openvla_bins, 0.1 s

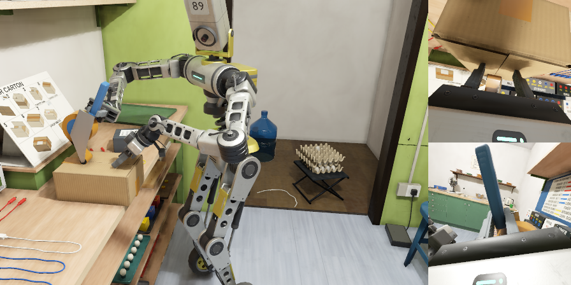R -406 -104 1204, 0 15 -99, -89 -46 -7, 22. L -338 62 1265, -74 59 33, -10 38 -92, 60. Base. Camera 675, 1 -92 -38

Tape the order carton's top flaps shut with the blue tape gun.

134 129 128 128 125 131 0 128 128 128 128 128 128 139 128 128 128
